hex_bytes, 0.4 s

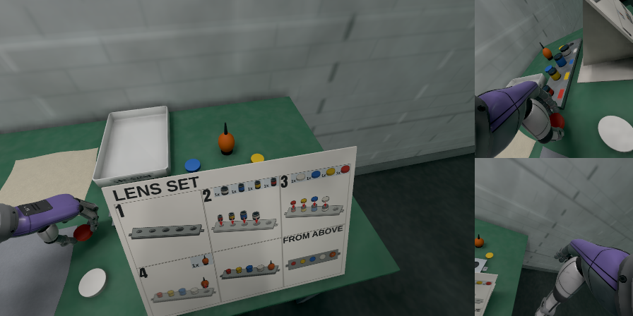R 324 46 209, 0 100 0, 21 0 98, 96, tips 15 -12 123, 21 106 124, 4 106 125, -13 107 122. L -349 479 185, 0 100 0, -59 0 -81, 28, tips 15 -22 125, 24 -64 126, 6 -67 125, -10 -41 61. Base. Head 12 50. Camera 540, 0 77 64, 100 0 0

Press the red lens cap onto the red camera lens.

8008008008008008000008008008008008008008008008008008008007F45D171E7FA7FE946DC68008008008008008008008008008007F27D7800800800800800
